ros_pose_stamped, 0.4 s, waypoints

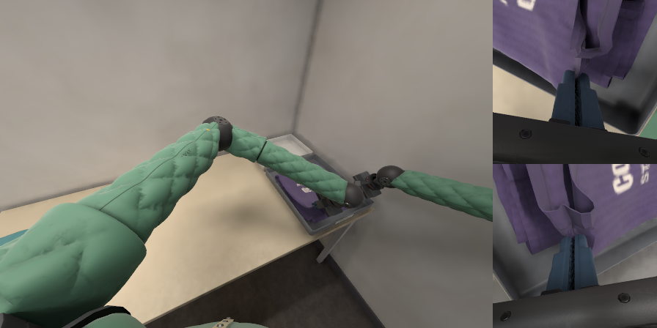R 747 -441 101, 40 23 -89, 76 45 46, 3. L 633 -250 101, 40 23 -89, -77 -44 -46, 3. Base. Camera 148 3 744, 75 10 -66, 13 -99 -1
right_pose: {position: {x: 0.7474, y: -0.4407, z: 0.1011}, orientation: {x: 0.481, y: 0.844, z: 0.206, w: 0.121}}
right_gripper: {position: 0.0026}
left_pose: {position: {x: 0.6332, y: -0.2505, z: 0.1009}, orientation: {x: -0.841, y: 0.486, z: -0.120, w: 0.205}}
left_gripper: {position: 0.0031}
base: {forward: 0.0000, left: 0.0000, turn_left: 0.000}

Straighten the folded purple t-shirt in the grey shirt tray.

right_pose: {position: {x: 0.7332, y: -0.4477, z: 0.0661}, orientation: {x: 0.482, y: 0.846, z: 0.197, w: 0.115}}
right_gripper: {position: 0.0052}
left_pose: {position: {x: 0.6190, y: -0.2574, z: 0.0659}, orientation: {x: -0.844, y: 0.487, z: -0.115, w: 0.195}}
left_gripper: {position: 0.0009}
base: {forward: -0.0001, left: 0.0001, turn_left: 0.000}
